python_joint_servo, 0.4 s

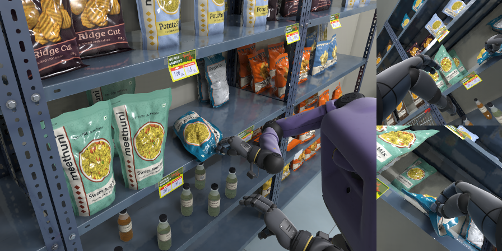R joints 73 21 -78 107 -38 -112 78, 619 -156 950, 73 -48 -49, 41 -27 87, 0, tips 18 47 101, 26 36 103, 7 36 103. L joints 52 71 -49 121 -57 -5 132, 565 219 974, 63 -56 -53, -42 33 -85, 83, tips 17 11 104, 26 -92 107, 7 -92 107. Torso joints 217. Camera 732 795 1547, 0 -89 -46, -100 0 -1
right.servo_j([1.273, 0.366, -1.360, 1.864, -0.662, -1.962, 1.361])
right.gripper.move(0.000)
right.move_thumb(0.018, 0.047, 0.101)
right.move_index(0.026, 0.036, 0.103)
right.move_middle(0.007, 0.036, 0.103)
left.servo_j([0.912, 1.241, -0.847, 2.116, -0.996, -0.089, 2.308])
left.gripper.move(0.083)
left.move_thumb(0.017, 0.011, 0.104)
left.move_index(0.026, -0.092, 0.107)
left.move_middle(0.007, -0.092, 0.107)
torso.move(0.217)

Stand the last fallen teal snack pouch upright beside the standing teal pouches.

right.servo_j([1.215, 0.353, -1.313, 1.861, -0.730, -1.928, 1.330])
right.gripper.move(0.053)
right.move_thumb(0.016, 0.001, 0.106)
right.move_index(0.026, 0.078, 0.107)
right.move_middle(0.007, 0.081, 0.107)
left.servo_j([0.911, 1.241, -0.846, 2.116, -0.996, -0.089, 2.308])
